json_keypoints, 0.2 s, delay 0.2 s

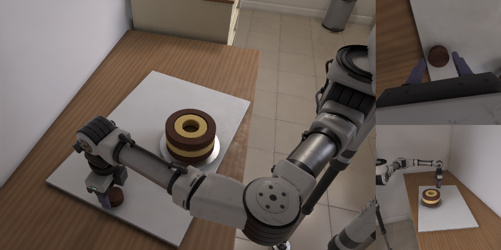R 730 284 48, 0 0 -100, 0 -100 0, 62. Base. Camera 432 614 732, 21 -67 -72, -94 -33 3
{"arm": {"points": [730.0, 283.5, 168.4, 730.6, 324.5, 48.4, 730.3, 242.6, 48.3]}, "base": [0.0, 0.0, 0.000]}

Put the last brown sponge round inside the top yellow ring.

{"arm": {"points": [730.4, 283.2, 168.1, 731.0, 316.2, 48.2, 730.9, 250.3, 48.1]}, "base": [-0.1, 0.1, 0.000]}
